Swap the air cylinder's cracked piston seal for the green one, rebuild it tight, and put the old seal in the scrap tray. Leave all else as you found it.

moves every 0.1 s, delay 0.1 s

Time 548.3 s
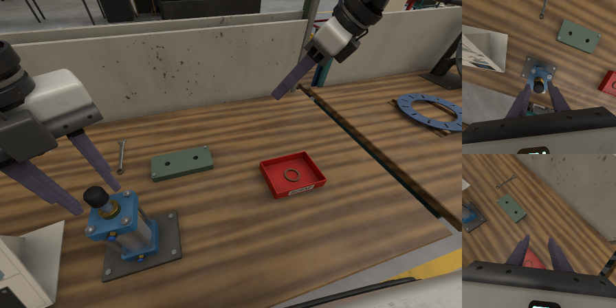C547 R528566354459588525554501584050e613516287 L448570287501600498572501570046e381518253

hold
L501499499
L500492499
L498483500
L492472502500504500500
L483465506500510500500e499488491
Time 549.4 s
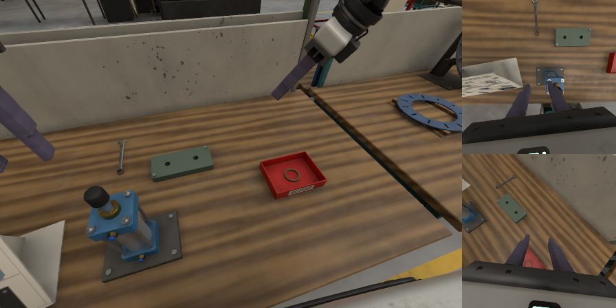C547 R528566354459588525554501584050e613516287 L425555292501600498594500535046e376513242

L476501507501513501500
L489501503501506501500
L497500501
L500500501500500501500
hold
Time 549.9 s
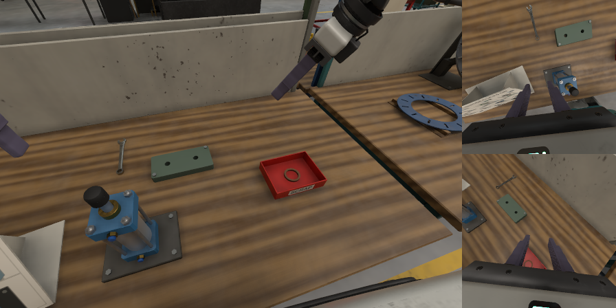C547 R528566354459588525554501584050e613517287 L416555295500600499598500519046e373515238

hold
hold
hold
L500500500
hold
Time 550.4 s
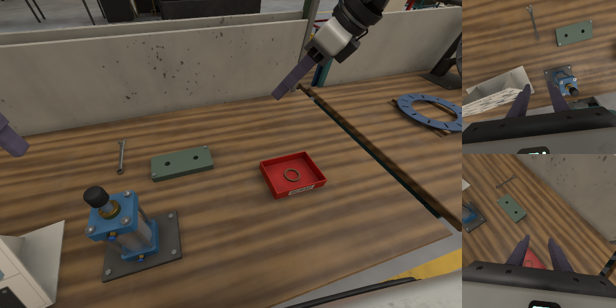C547 R528566354459588525554501584050e613516287 L416555295500600499598501519046e373515238

hold
hold
hold
hold
hold
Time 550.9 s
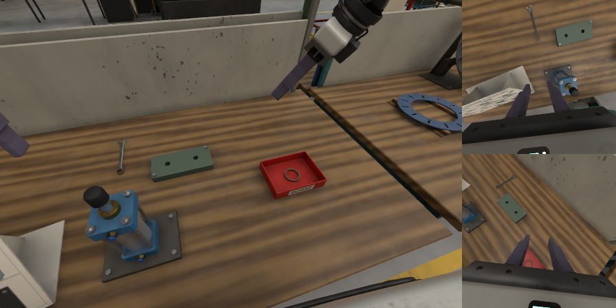C547 R528566354459588525554501584050e613516287 L416555295500600499598501519046e373515238

done
